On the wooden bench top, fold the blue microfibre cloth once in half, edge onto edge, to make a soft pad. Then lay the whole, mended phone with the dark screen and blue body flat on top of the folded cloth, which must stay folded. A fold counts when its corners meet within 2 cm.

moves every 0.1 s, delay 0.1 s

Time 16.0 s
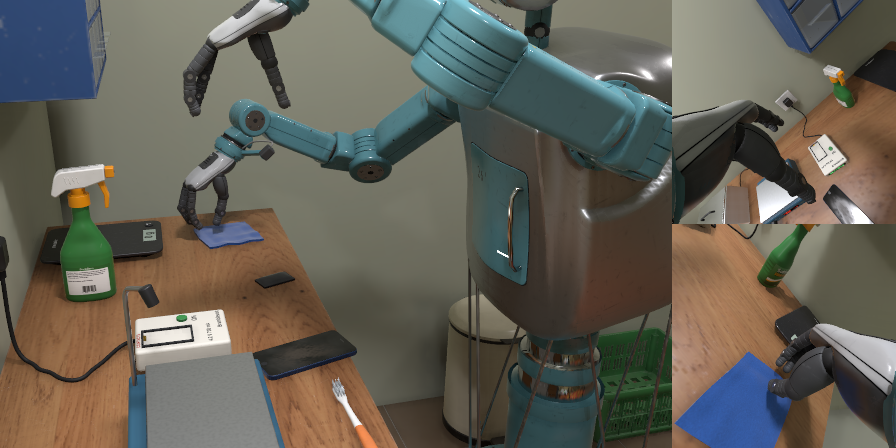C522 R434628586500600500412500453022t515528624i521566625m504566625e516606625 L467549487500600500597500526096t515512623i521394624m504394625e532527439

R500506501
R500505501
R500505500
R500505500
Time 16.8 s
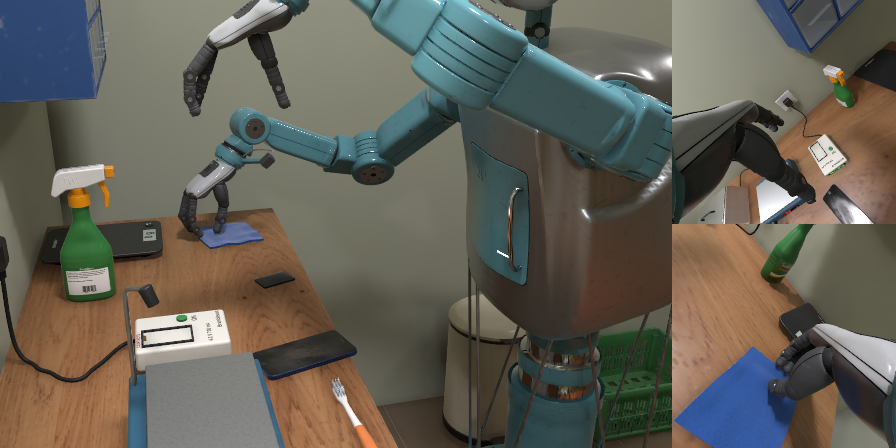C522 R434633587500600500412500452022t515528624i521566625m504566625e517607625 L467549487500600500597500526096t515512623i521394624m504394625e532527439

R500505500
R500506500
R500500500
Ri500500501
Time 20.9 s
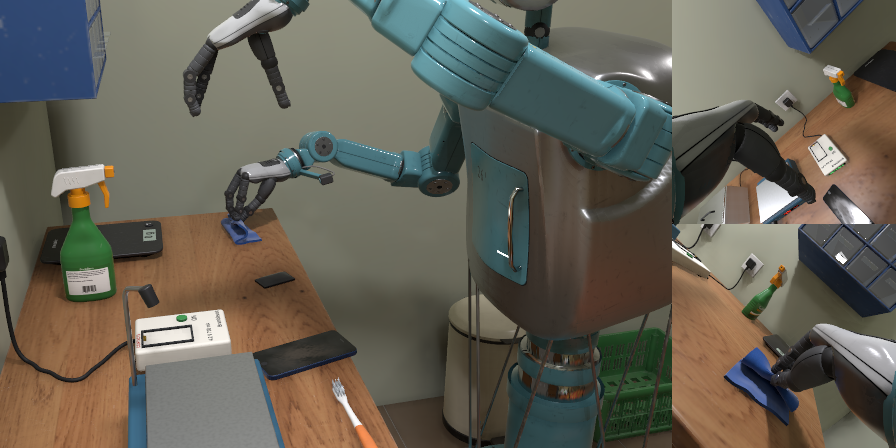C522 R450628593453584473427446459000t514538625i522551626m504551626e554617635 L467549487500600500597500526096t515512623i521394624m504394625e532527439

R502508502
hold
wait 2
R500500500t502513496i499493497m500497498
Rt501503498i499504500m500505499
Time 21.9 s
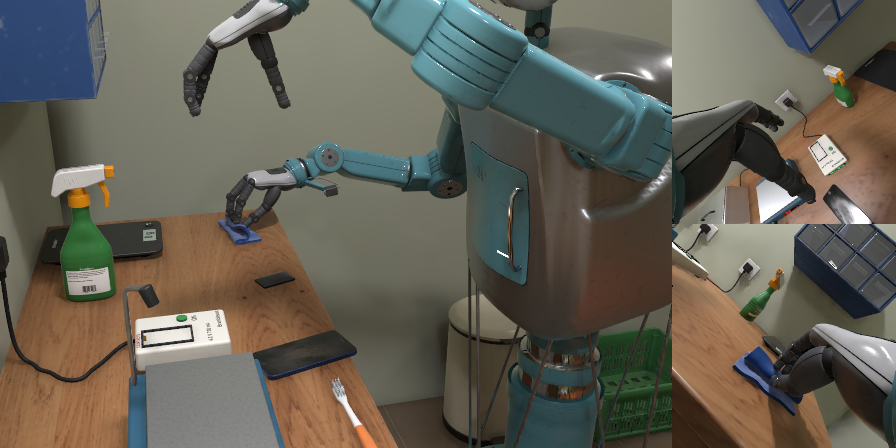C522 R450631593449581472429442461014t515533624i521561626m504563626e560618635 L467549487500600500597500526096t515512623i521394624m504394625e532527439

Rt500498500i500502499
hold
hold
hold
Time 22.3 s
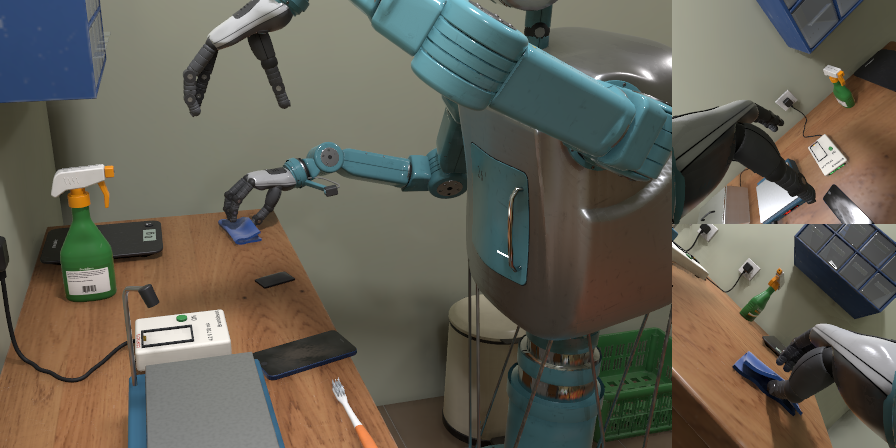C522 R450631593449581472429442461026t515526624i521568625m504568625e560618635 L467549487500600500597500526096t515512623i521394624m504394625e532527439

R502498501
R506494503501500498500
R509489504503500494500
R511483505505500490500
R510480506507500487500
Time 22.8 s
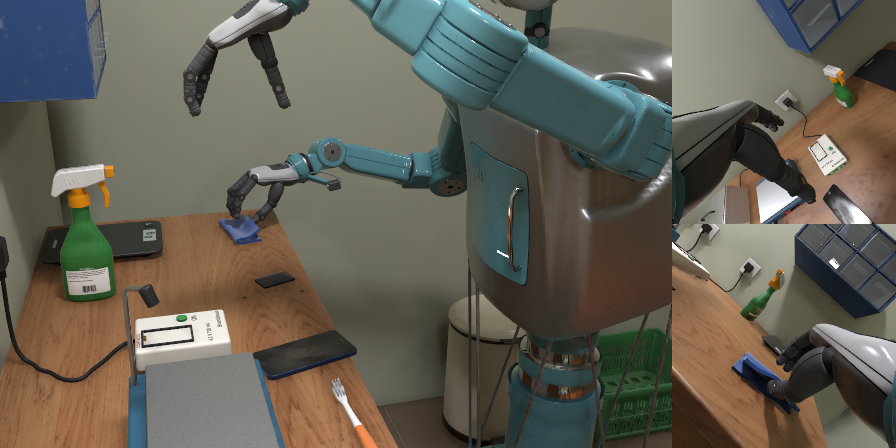C522 R453628595452584474427445460026t515526624i521568625m504568625e560617636 L467549487500600500597500526096t515512623i521394624m504394625e532527439

R508480505508500485500
R506483504508500486500
R505486503506500489500
R503490502504500492500
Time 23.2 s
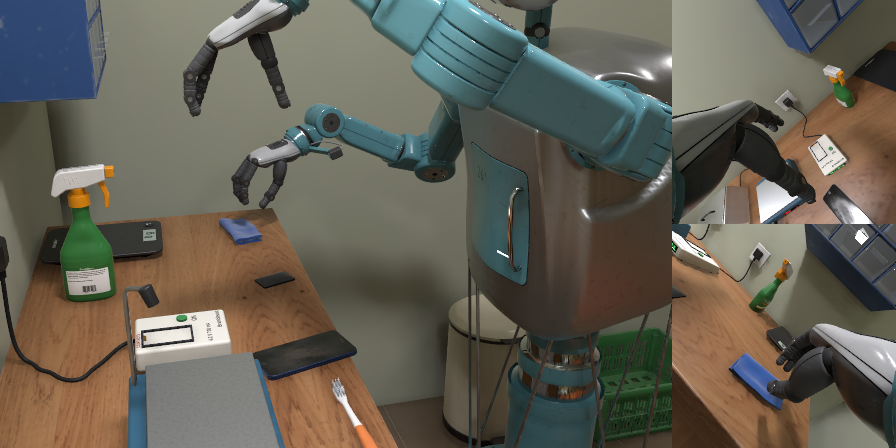C522 R457620597470594484418466455026t515526624i521568625m504568625e552610643 L467549487500600500597500526096t515512623i521394624m504394625e532527439

R502493501503500495500
R501496500502500497500
hold
R500500500500499499500
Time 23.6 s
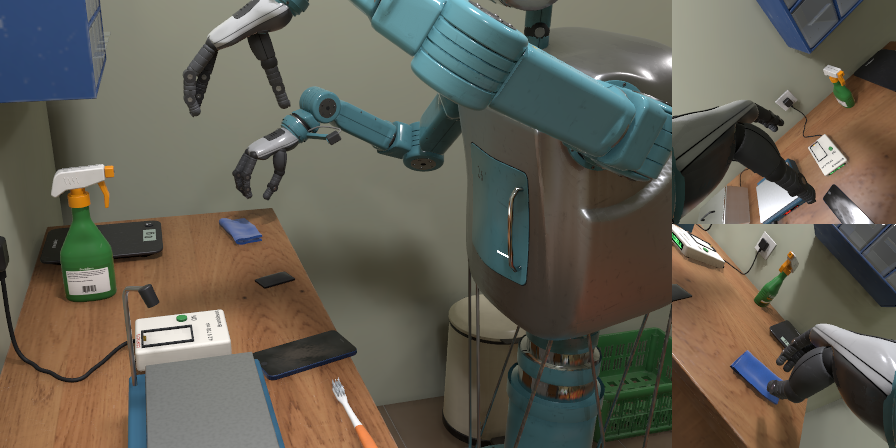C522 R458617598478597488415475454026t515526624i521568625m504568625e547606646 L467549487500600500597500526096t515512623i521394624m504394625e532527439

hold
R500500500500500500500
hold
hold
Rt500499501i500501501m500499500
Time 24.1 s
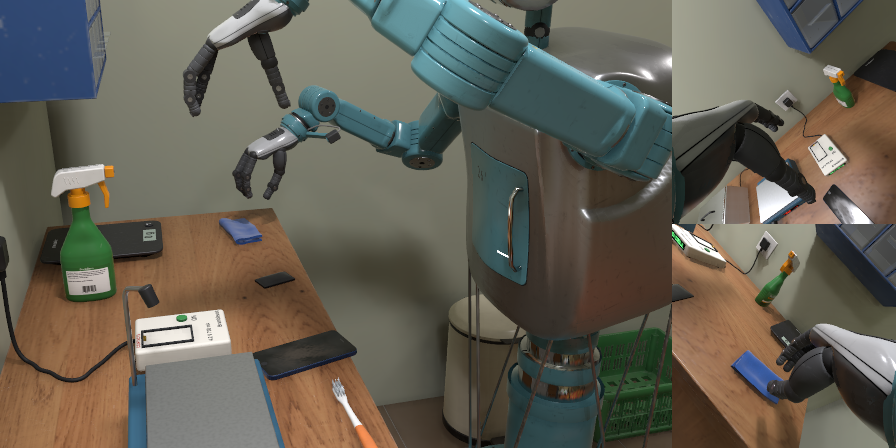C522 R459617598479597489415476453026t515526624i521568625m504568625e547605646 L467549487500600500597500526096t515512623i521394624m504394625e532527439

Rt500491502i499511503m500491494
Rt500478502i497521502m501478477
Rt500471500i495531499m502478462
Rt500471497i495525497m501488460
Ri498516496m501497474
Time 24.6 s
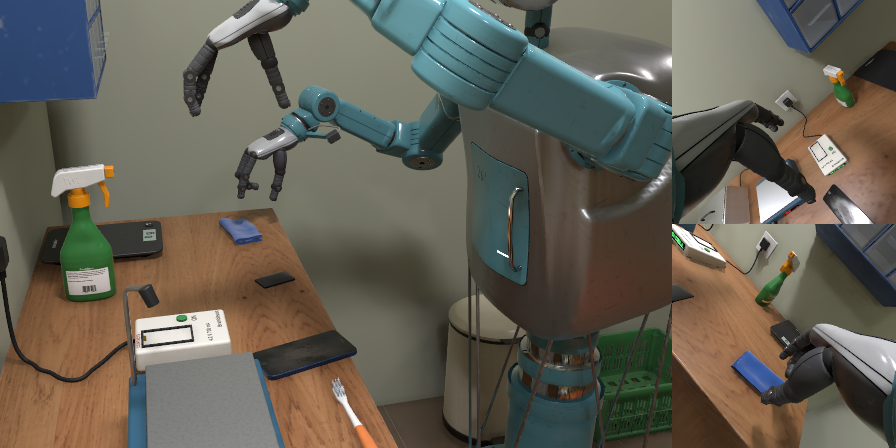C522 R459617598479597488415476453047t515506627i518590628m505546601e547605646 L467549487500600500597500526096t515512623i521394624m504394625e532527439

Ri499506498m501499490
Rm500500496
Rm500500498
hold
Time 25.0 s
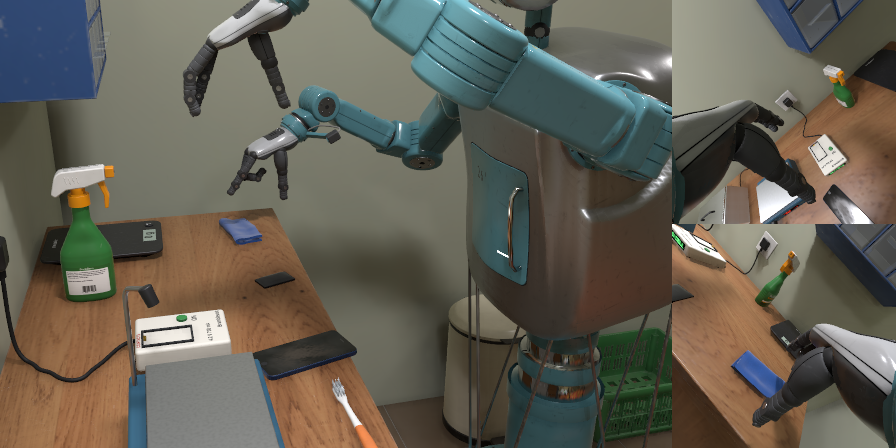C522 R459617598479597488415476453071t515488623i516606624m506543575e547606646 L467549487500600500597500526096t515512623i521394624m504394625e532527439

R501500496500499500500t500509501i499495501
R502500490500496500500t500515501i499490501
R504501479500492500500t500514499i500488501e493502496
R507501467500487500500t500511494i500487495e488502494
R509502459500484500500t500511486i500487488e484501493
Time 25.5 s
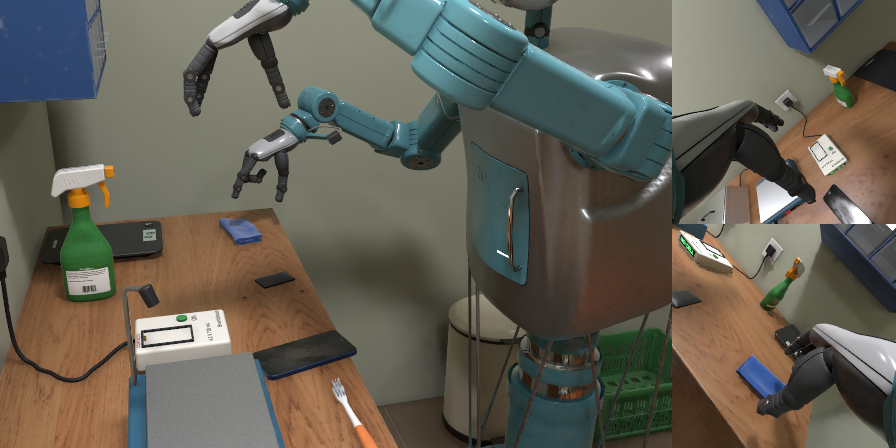C522 R460617593480597487418476448052t515502624i515595625m506543575e545606645 L467549487500600500597500526096t515512623i521394624m504394625e532526439

R509502456500483500500t501511484i501487483e481501492
R510502456500483500500t500505491i500497492e479503489
R510502455500482500500t500504495i500497494e478504485
R510502455500482500500t500503499i500499501m500500499e477505482
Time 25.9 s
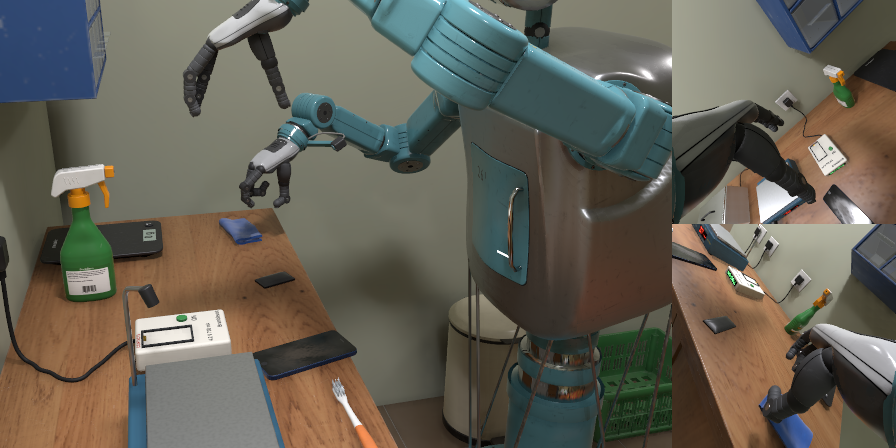C522 R463618577483597484431476432032t516514610i516579611m506543575e537607642 L467549487500600500597500526096t515512623i521394624m504394625e532527439

R509501455500483500500t500501498i500499497e476506479
R510502455500483499500t500501500i500499500e476507475
R510502455500482500500t500504499i501495498m500500497
R510501455500482500500t500500499i500499499m500500501
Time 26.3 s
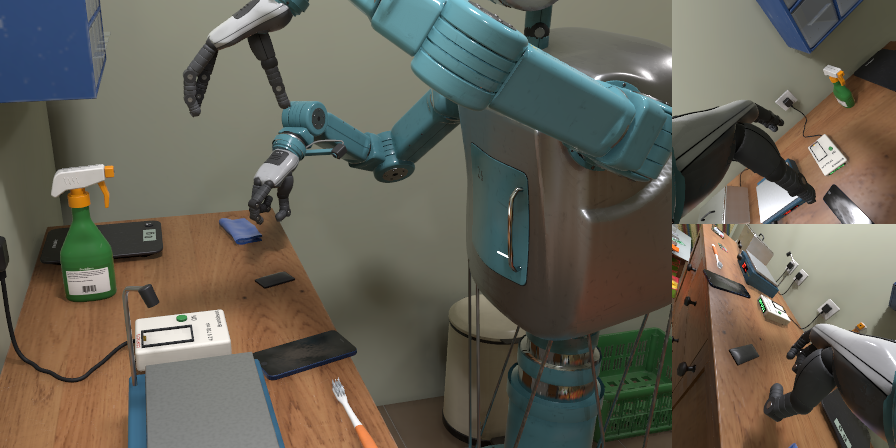C522 R468619557488597481451477416029t516517607i516578609m506543574e527609632 L467549487500600500597500526096t515512623i521394624m504394625e532527439

R509501455500483500500m500500501
R509502455500483500500t500498500
R510502455500482500500i500501500
R510501455500482500500
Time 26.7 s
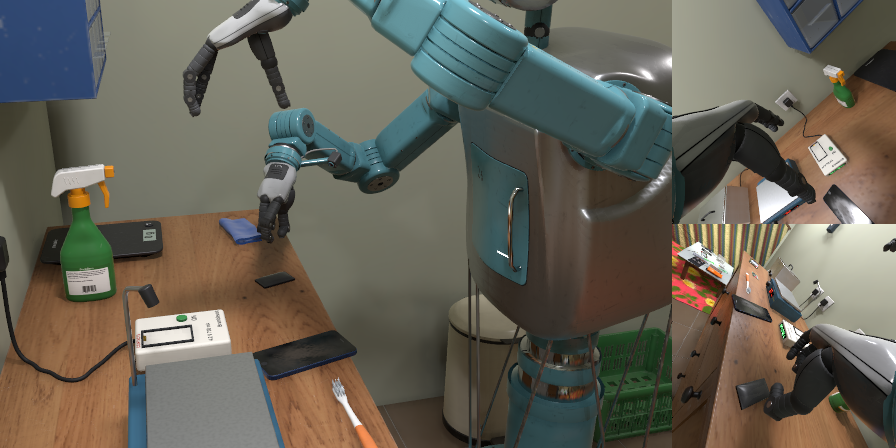C522 R473620535494598479478478405028t516517607i516577608m506543574e517611619 L467549487500600500597500526096t515512623i521394624m504394625e532527439

R509501455500483500500
R509502455500483499500
R509502455500483499500
R510501455500483500500
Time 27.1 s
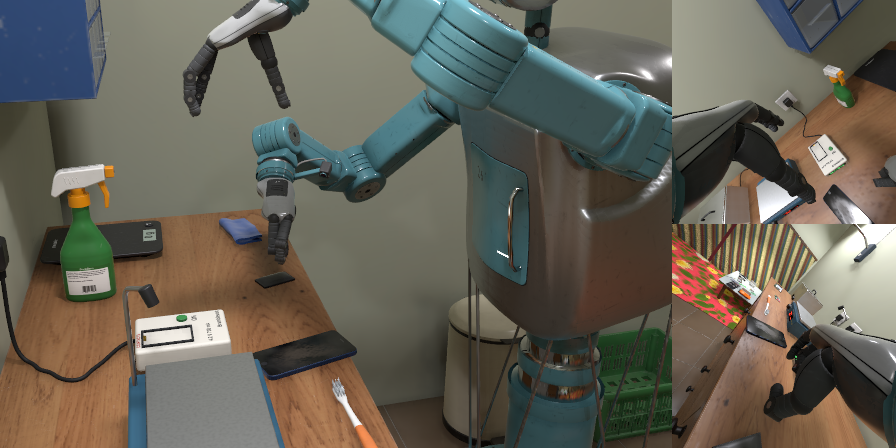C522 R477621515500598479504479402028t516517607i516577608m506543574e509609603 L467549487500600500597500526096t515512623i521394624m504394625e532527439

R510501454500483500500
R509502455500483500500
R509502455500483500500
R509501459500485501500
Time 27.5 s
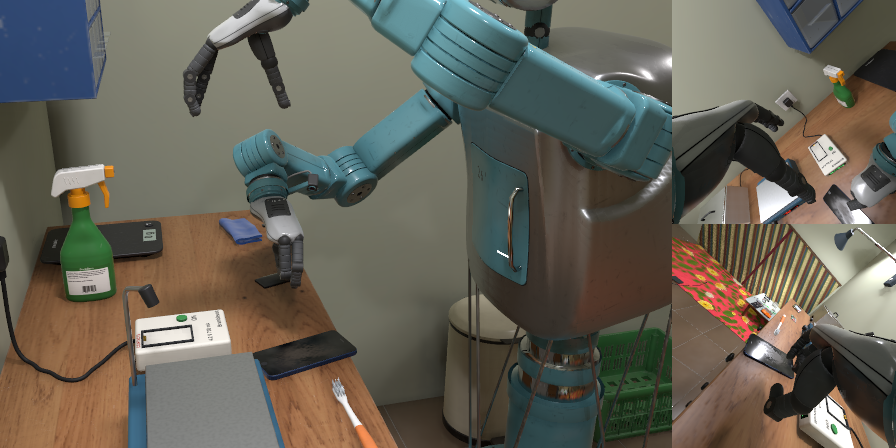C522 R481622496507598480529479407028t516517607i516577608m506543574e503604583 L467549487500600500597500526096t515512623i521394624m504394625e532527439

R508501465500487501500
R506501474500490500500
R503500484499494500500e497487485
R501500492499497500500e496490496
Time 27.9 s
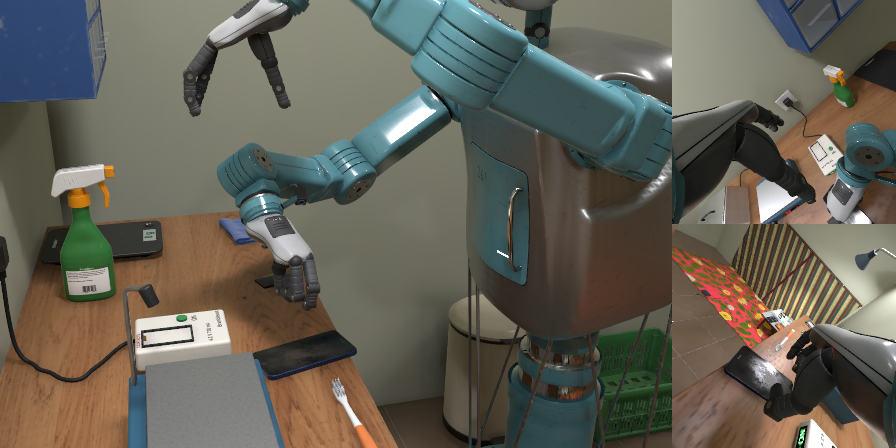C522 R485622481510598482547480414028t516517607i516577608m506543574e502597566 L467549487500600500597500526096t515512623i521394624m504394625e532527439

R500500497e496494500
Re498497501
hold
hold
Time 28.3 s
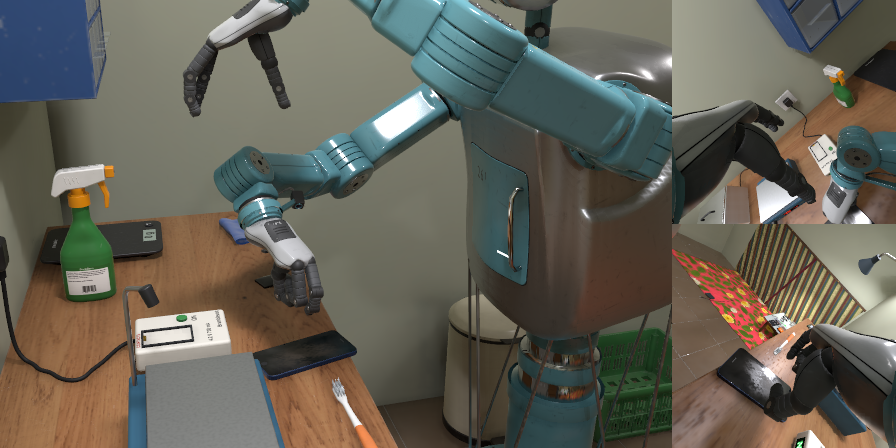C522 R486622478511598482550479416028t516517607i516577608m506543574e501594565 L467549487500600500597500526096t515512623i521394624m504394625e532527439

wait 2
Ri504495503m500498503
Rm500502508
Ri504494503m499503508
Ri502494503m499503508
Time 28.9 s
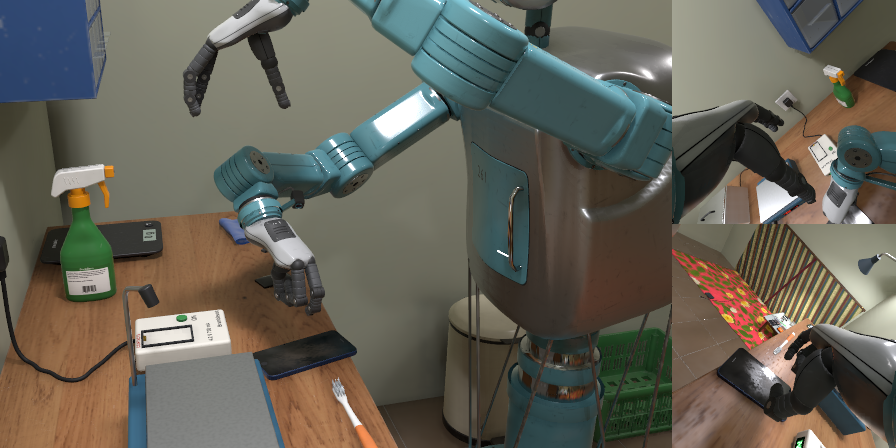C522 R486622478511598482550479416027t516517607i518575609m506542576e501594565 L467549487500600500597500526096t515512623i521394624m504394625e532526439

Ri501496503m499504508
Ri500499503m500505508
Ri500502503m500505508
Ri500503503m500506508
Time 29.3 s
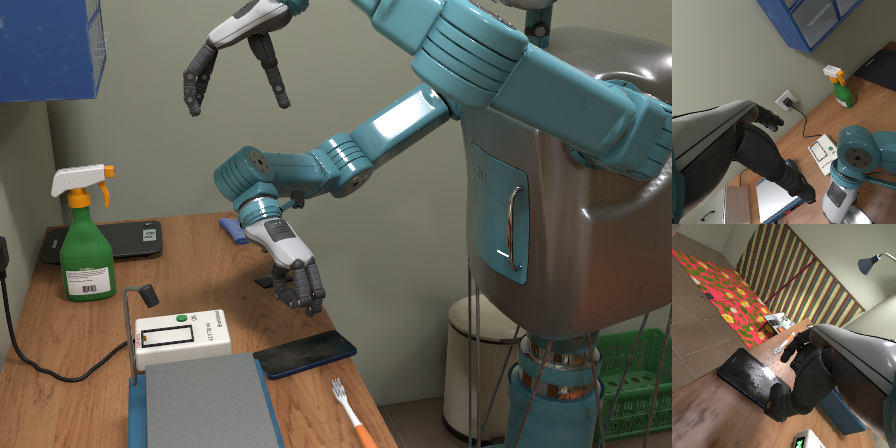C522 R486622478511598482549479416027t516517607i521569614m505548588e501594565 L467549487500600500597500526096t515512623i521394624m504394625e532526439

Ri500504503m500507508
Ri500504503m500507507
Ri500504502m500508507
Ri500504502m500509507
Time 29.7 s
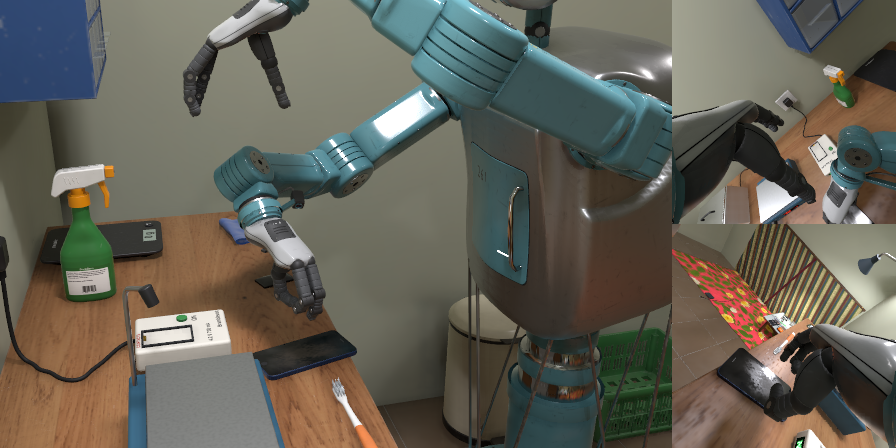C522 R486622478511598482549479416032t516517607i521573617m505555598e501594565 L467549487500600500597500526096t515512623i521394624m504394625e532526439

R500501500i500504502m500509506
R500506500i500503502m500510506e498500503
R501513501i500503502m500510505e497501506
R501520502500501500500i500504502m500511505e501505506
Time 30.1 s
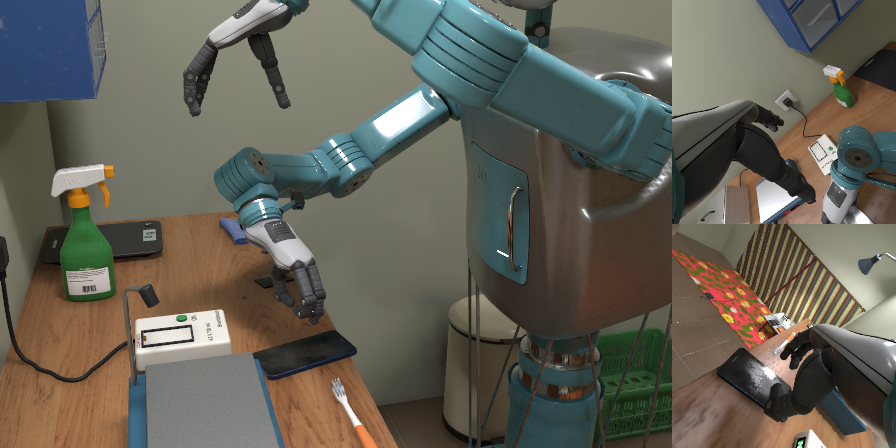C522 R486623478511598482550479416040t516517607i521578620m505566606e500594566 L467549487500600500597500526096t515512623i521394624m504394625e532527439

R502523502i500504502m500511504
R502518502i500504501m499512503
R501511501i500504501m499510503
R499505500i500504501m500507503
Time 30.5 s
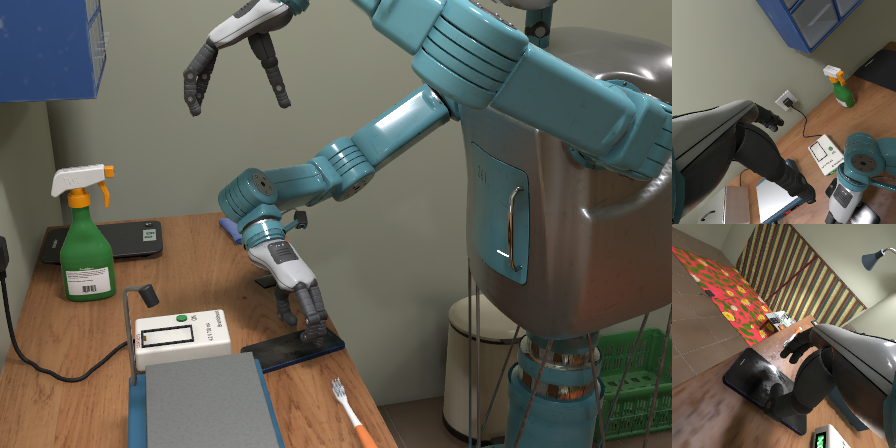C522 R486632479511598482549479415051t516517607i521584623m505581613e501596568 L467549488500600500597500526096t515512623i521394624m504394625e532526439

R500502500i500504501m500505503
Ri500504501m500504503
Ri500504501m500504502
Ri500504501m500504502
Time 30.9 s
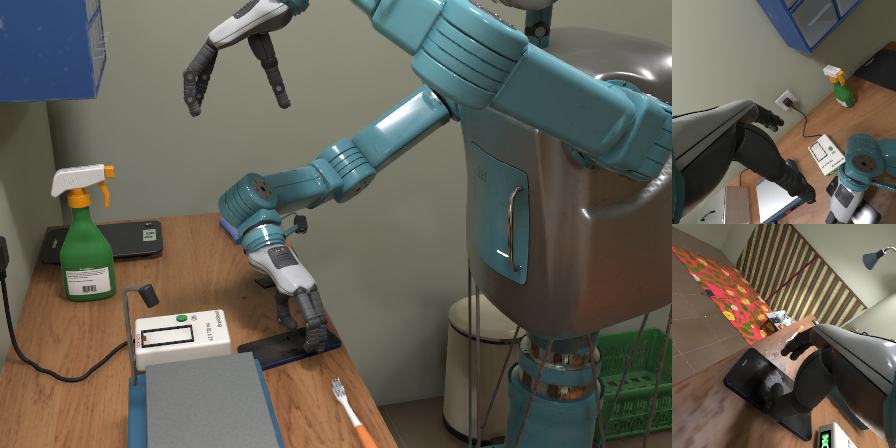C522 R486633479511598482549479415059t516517607i521591625m504591618e502597568 L467549487500600500597500526096t515512623i521394624m504394625e532526439

Ri500504500m500504502
R499500500i500505500m500504502
R497500503i500505500m500504502
R493500506i500504500m500504502
R489500510500499500500i500504500m500504502
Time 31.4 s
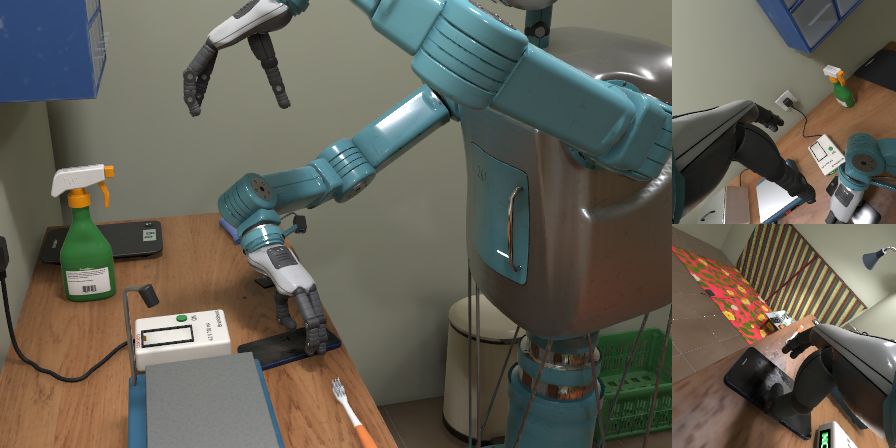C522 R486633480510598482549479415065t516517607i521597625m504596620e502597568 L467549487500600500597500526096t515512623i521394624m504394625e532526439

R488500512i500504499m500504502
R490500510i500505499m500505501
R494500506i500504499m500505501
R497500503m500505501
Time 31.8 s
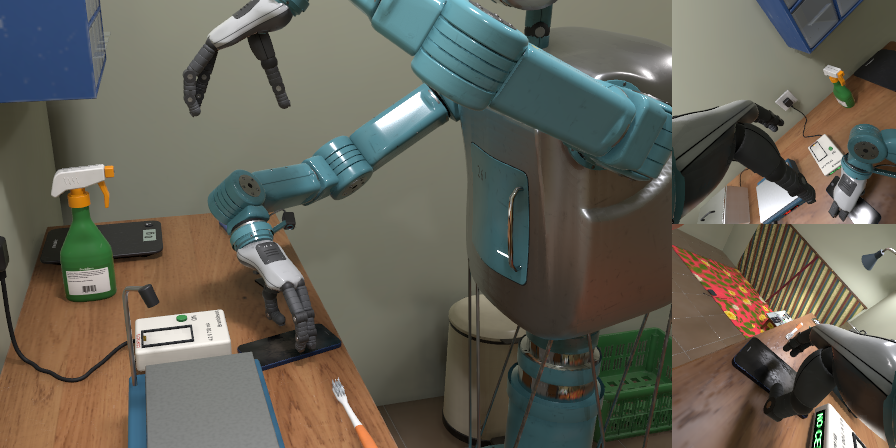C522 R481633484511598482549479416070t516517607i521602624m504602623e500596570 L467549487500600500597500526096t515512623i521394624m504394625e532526439

Ri500503500m500505501
Rm500505501
R500500500i500504499m500505500
Ri500505498m500504500
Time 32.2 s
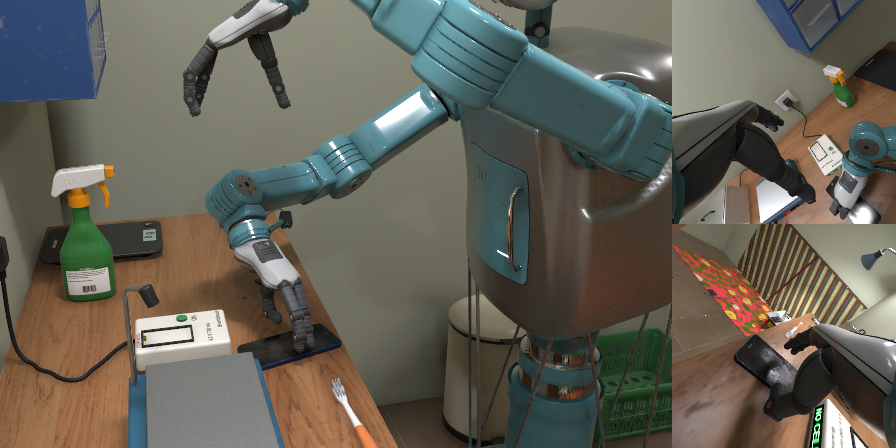C522 R480633485511598482550479416076t516517607i522607624m504609624e500596570 L467549487500600500597500526096t515512623i521394624m504394625e532526439

R500500500500499500500
hold
hold
hold
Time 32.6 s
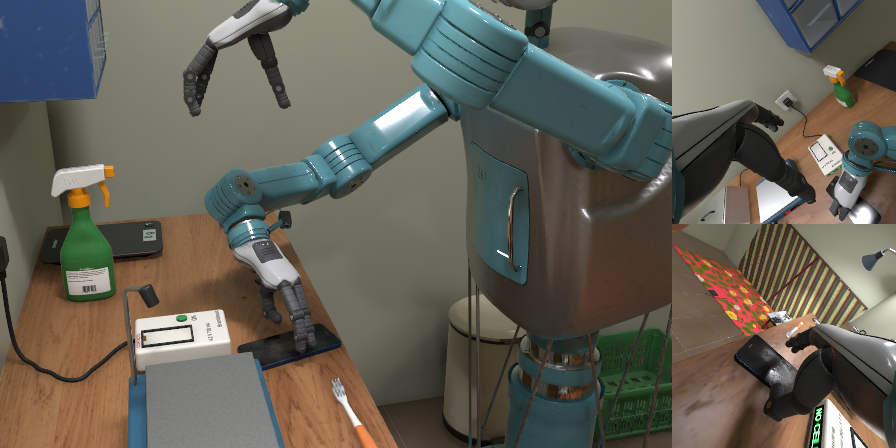C522 R480633485511598482550479416081t516517607i522612622m504613624e500596570 L467549487500600500597500526096t515512623i521394624m504394625e532526439

R500502500
R500504499
R501505499
R501505500
R500505500
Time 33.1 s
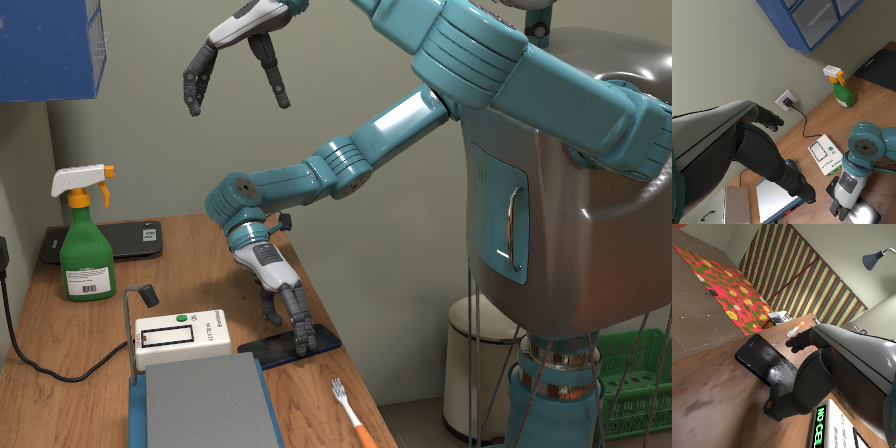C522 R480634484511598482550479416081t516517607i522612622m504613624e500596569 L467549487500600500597500526096t515512623i521394624m504394625e532526439

R499506500
R500505500
R500505500
R500505500
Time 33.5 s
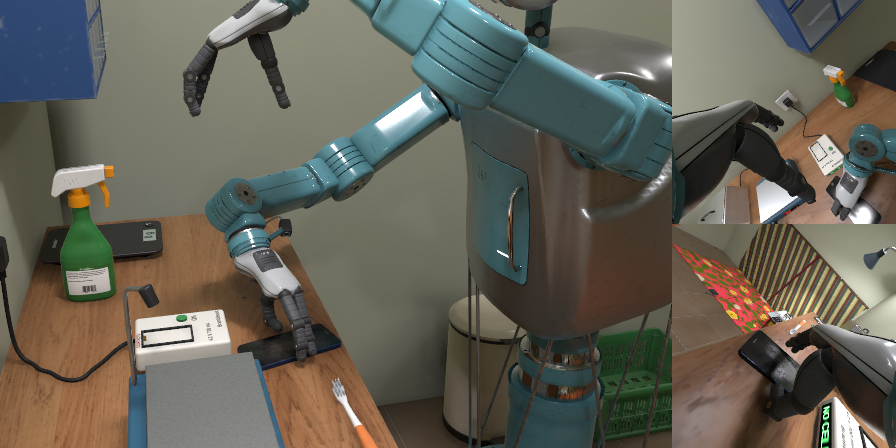C522 R480637484511598482550479416081t516517607i522612622m504613624e501597569 L467549487500600500597500526096t515512623i521394624m504394625e532526439

R500505500
R500500500
hold
hold
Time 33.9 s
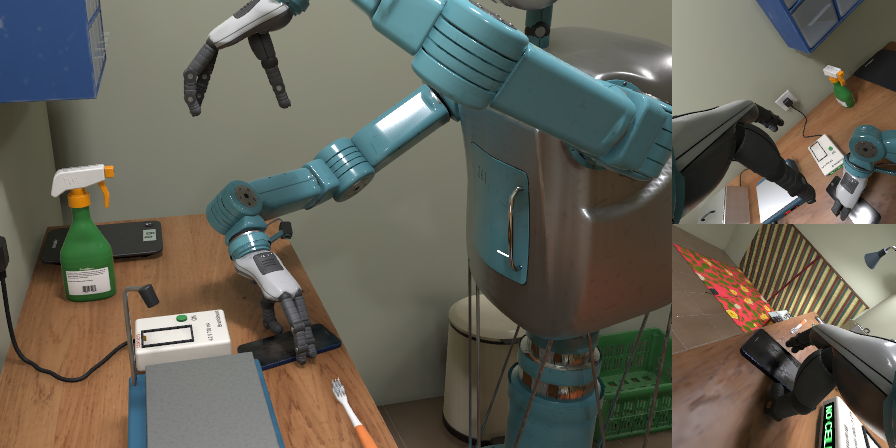C522 R480638484511598482550479416081t516517607i522612622m504613624e501597569 L467549487500600500597500526096t515512623i521394624m504394625e532526439

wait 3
Ri500497501m500497501
Ri500495502m500485503
Ri500485505m500485502
Ri500485504m500485502
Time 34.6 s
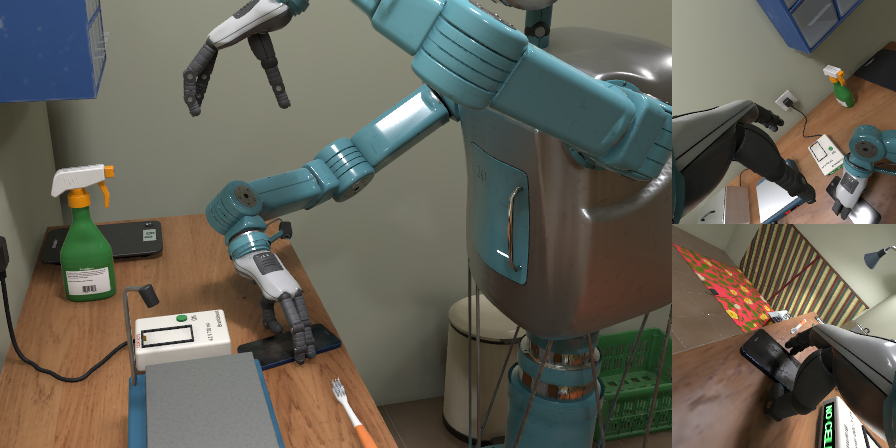C522 R480638484511598482550479416074t516517607i522608623m504604626e501597569 L467549487500600500597500526096t515512623i521394624m504394625e532526439

Ri500486503m500485500
R500501501i500487502m500485500
Ri500485502m499485499
R500502501501501500500i500485502m499485499
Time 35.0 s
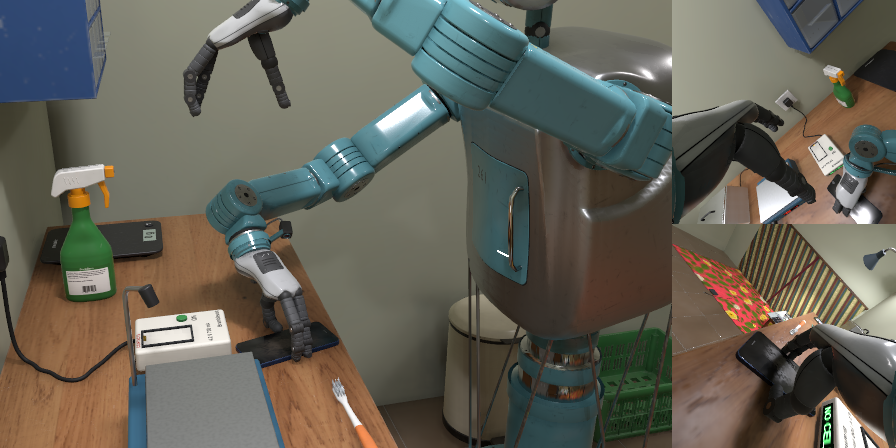C522 R481637484511598481550478416064t516516607i522595627m504595627e501597569 L467549487500600500597500526096t515512623i521394624m504394625e532526439

Ri500485501m500485499
Rm500485499
Ri501488501
Ri500488501
hold
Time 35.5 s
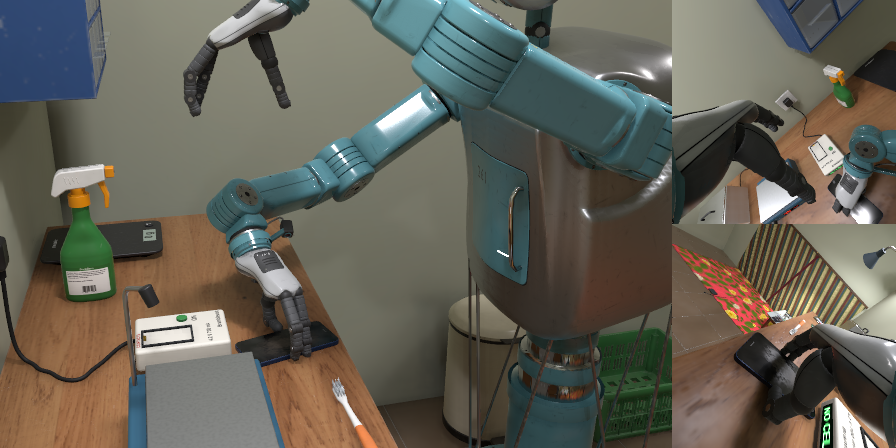C522 R481637484511598482550479416063t516513608i522592628m504592627e501597569 L467549487500600500597500526096t515512623i521394624m504394625e532527439

R499499502
R499494502
R499483501
R499473502500501500500
R497468511500505500500
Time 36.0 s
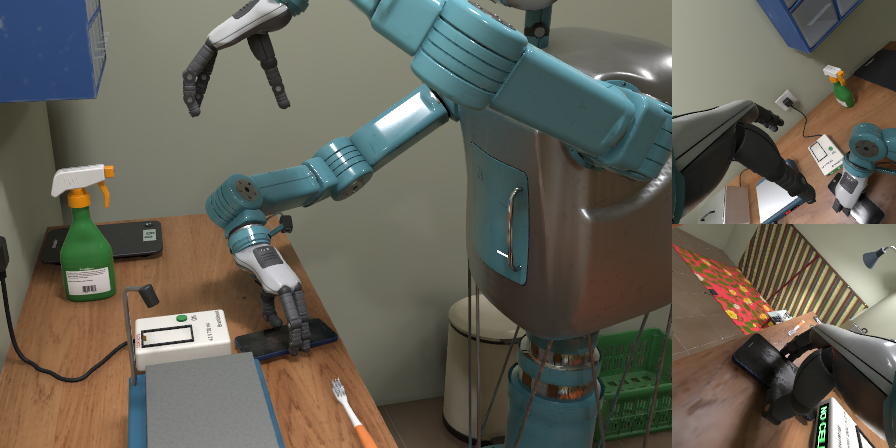C522 R480634485511598482550479416063t517512609i522590628m503590627e500596570 L466549487500600500597500526096t515512623i521394624m504394625e532527439

R495470523500510500500
R492481533500514500500
R490493538500517499500
R489499539501518499500
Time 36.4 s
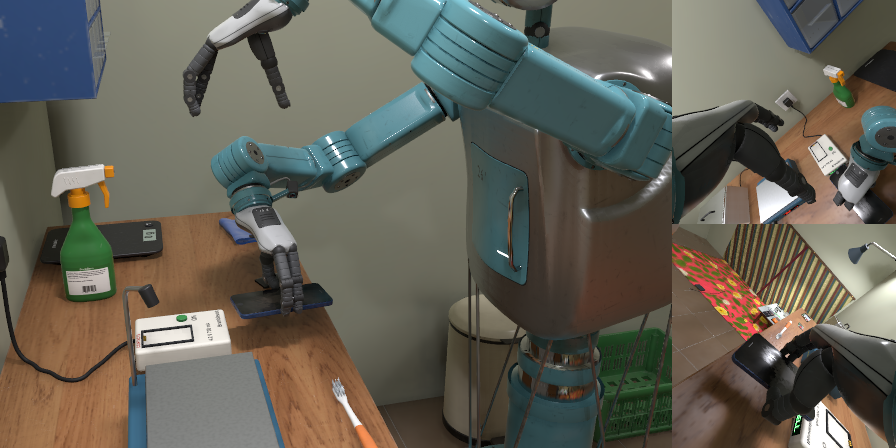C522 R478622494508598481538480410063t517512609i522590628m503590627e498597582 L467549487500600500597500526096t515512623i521394624m504394625e532526439

R489500540501518499500
R489499540500518500500
R490500540500518500500
R490500540501518499500
